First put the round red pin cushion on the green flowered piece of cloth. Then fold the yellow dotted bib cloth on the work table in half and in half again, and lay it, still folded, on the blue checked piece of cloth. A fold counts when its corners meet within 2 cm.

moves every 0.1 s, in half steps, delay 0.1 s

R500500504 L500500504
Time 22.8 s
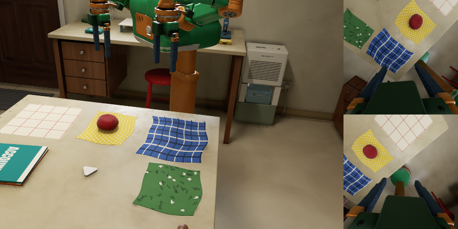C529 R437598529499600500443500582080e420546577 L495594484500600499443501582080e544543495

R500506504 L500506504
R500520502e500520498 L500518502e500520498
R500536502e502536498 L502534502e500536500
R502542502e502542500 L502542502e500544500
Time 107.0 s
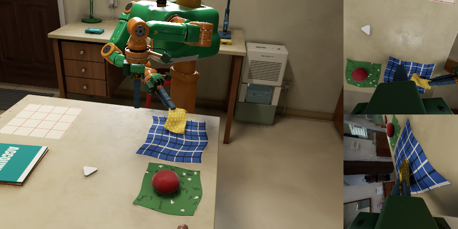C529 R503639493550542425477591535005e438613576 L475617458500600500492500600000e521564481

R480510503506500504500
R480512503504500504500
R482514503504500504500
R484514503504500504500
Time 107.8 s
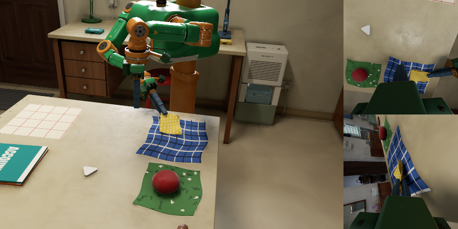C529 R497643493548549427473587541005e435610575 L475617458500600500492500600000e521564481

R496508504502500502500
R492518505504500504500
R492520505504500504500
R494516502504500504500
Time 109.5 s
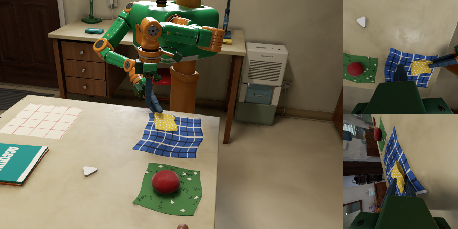C529 R490645501547553429471585543029e427609582 L487618464499600499492501600000e536571485

R455454547 L577550543502508498500
R451442552 L573564543502512498500e565562546
R453442549 L563568540502512498500
R470464530 L538544527502508498500
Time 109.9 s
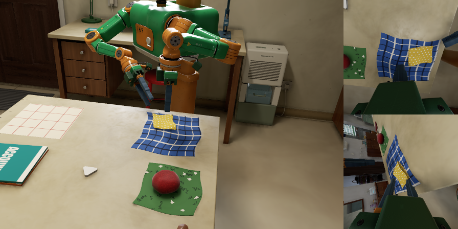C529 R480634511547553429471585544030e415600591 L503630472499600499498501600000e550584495

R491488509
L502502502
hold
R506502502500500500489 L500500506
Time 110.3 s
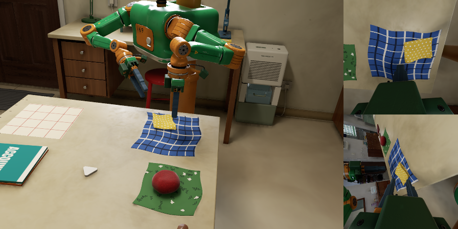C529 R477631513547553429471585544030e414598592 L506634474500600500500500600000e551585496

R532508496500496502500 L501502520504504500500
R557514486502494502487 L500506534510508499500
R569518483502494502500 L499510538512510499500
R571518483502494502492 L499512538512510499500
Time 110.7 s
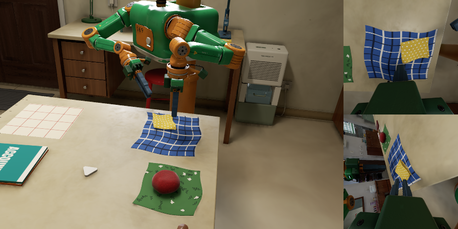C529 R486634510549554431469584544008e420603584 L506635479500600505504495600000e552585497

R565520485502494502500 L499512540512510499500
R557524488502494502500 L499514540512510499500
R545526491502494500500 L499518540512510499500
R538526493502496500500 L499522538510508499500
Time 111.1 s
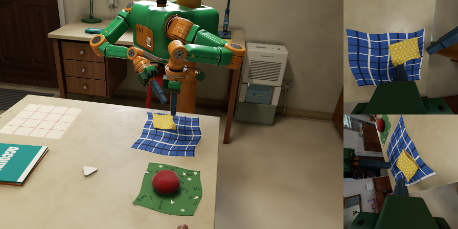C529 R499639507551556435465583544000e429607577 L505638487502599513512487598000e552585497

R532530494500496502500 L501524538510506499500
R528528494500496502500 L503522536510506499500
R518516499 L502512522
L499504508502502500500
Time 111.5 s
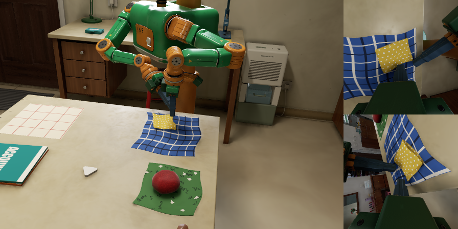C529 R506645505552557437463582544000e435609574 L505643495504598520517480596000e552585497

hold
R498500502 L500498502
hold
L500500504
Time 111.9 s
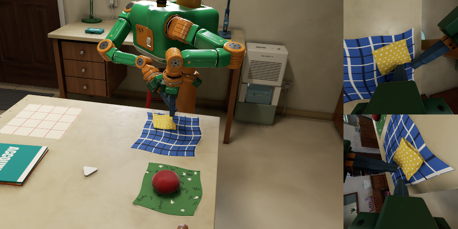C529 R506645505552557437463582544000e435609574 L505643495504598521517479596000e552584497

R492502501 L495508510
R484506501 L489514515
R484510501 L489512513e495488492
R492510503 L493510513e496488494
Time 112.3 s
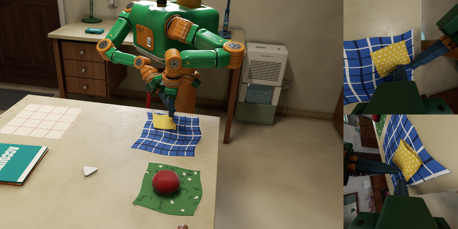C529 R504646505552557437463582544000e433609575 L503646497504598520517479596000e551583495

R498510502 L497510510e500494498
R502510502 L498508506e498496498
R502506504 L498504504e500494498
hold
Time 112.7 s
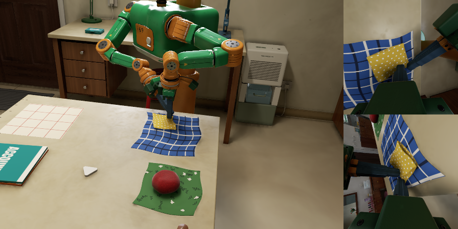C529 R504648505552557437463582544000e434609576 L502648498504598520518479596000e550581494

R500504502
hold
hold
L500502502
R500506502 L500506502
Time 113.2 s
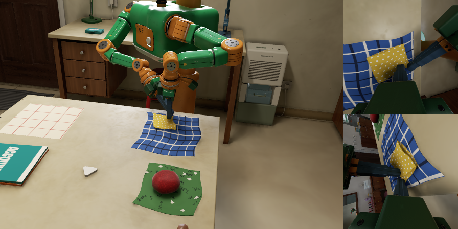C529 R504648505552557437463582543000e434609576 L502648498504598521518479596000e550581494

L500506502
R500508502 L500506502
R500508502
hold
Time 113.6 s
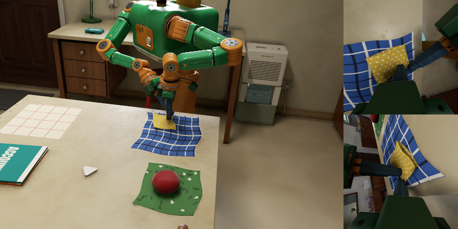C529 R504648505553556436464583543000e434610576 L502649498504598520518479596000e550581494

hold
L500502504500496500500
L496502504500492500500
L496502506500492500500
L494502506500492500500
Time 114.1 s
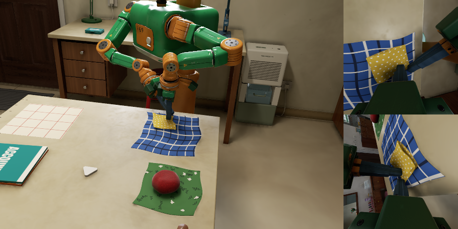C529 R504648505553556436464583543000e434610576 L502649499503598520514480597000e550581494

L494502506500492500500
L494502506502492500500
L494502506502492500500
L494502506500492500500
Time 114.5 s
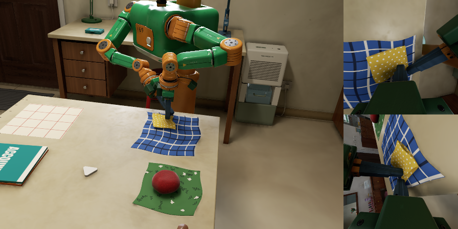C529 R504648505552556436464583543000e434610576 L501649499502598521508479598000e549581493

hold
hold
hold
R500498502 L498494504
R498488504 L498486502
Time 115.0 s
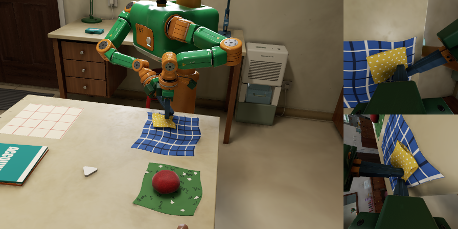C529 R504648505552557436463582543000e434609576 L500649500501598520506480598000e549581493

R489476511 L496480496
R477470520 L491476491
R466466524 L485472483
R462468527 L483474481
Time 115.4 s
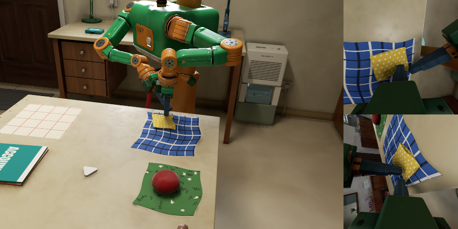C529 R500643507552557437463582544000e428606578 L499644498501598521506479598000e548580492

R477480518 L489486489
R492494507
hold
R502500502
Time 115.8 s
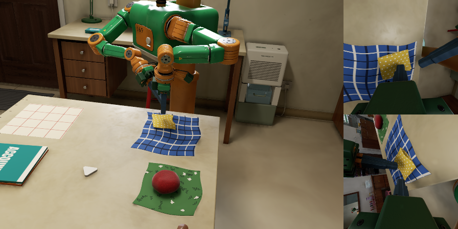C529 R495639510552557437463582544000e424604580 L497641495501598521506479598000e546579491

R504502502 L498500504502502500500
R516510495 L495506508508506499500
R529520486 L493514515512510499500
R535526484 L493518519514514499500
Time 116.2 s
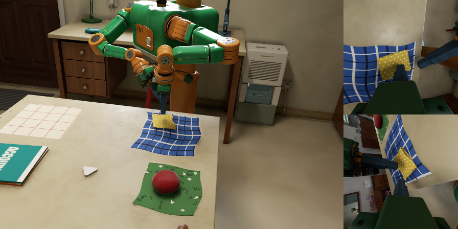C529 R498641508552557437463582544000e428606578 L496642496502597525509475596000e544578489

R533526486 L495516516516514499500
R521520490 L495512512510508499500
R510514497 L497512508504504500500
R504512502 L498510506
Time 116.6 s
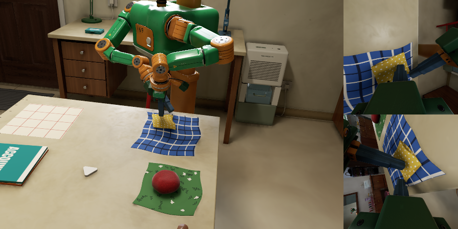C529 R504646505552557437463582544000e433609576 L495646499506594533516466593000e540577486

R502510504 L498510504
R500510502 L500510504
R498510502 L500510504
R500508502
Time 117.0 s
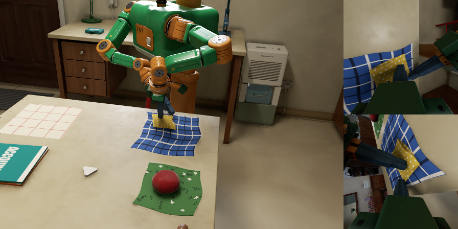C529 R504648505552557437463582544000e434610576 L494649500506594534517466592000e539577486

hold
hold
hold
hold
L496502502500494500500
